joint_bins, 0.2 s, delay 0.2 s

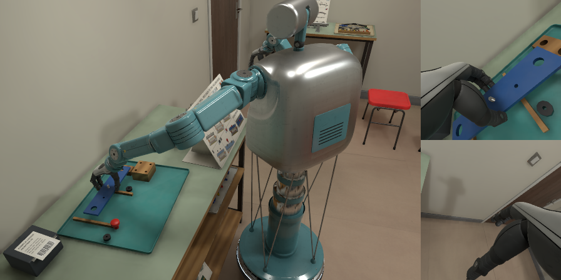R joints 48 18 -23 116 20 -112 30, 515 -181 242, 0 0 -100, 100 0 0, 96, tips 15 -12 123, 21 106 124, 4 106 125. L joints 100 116 -123 83 72 -26 28, 219 745 71, 0 1 -100, -69 -72 0, 52, tips 15 -13 124, 24 -80 125, 7 -81 126. Torso joints 346. Base. Camera -771 836 898, 72 -40 -57, -50 -86 -3

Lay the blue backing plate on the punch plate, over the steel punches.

128 128 128 128 128 128 128 255 128 128 128 128 128 128 128 128 128 121 130 136 137 165 132 72 98 128 128 128 128 128 128 128 128 128 128 128 128 128
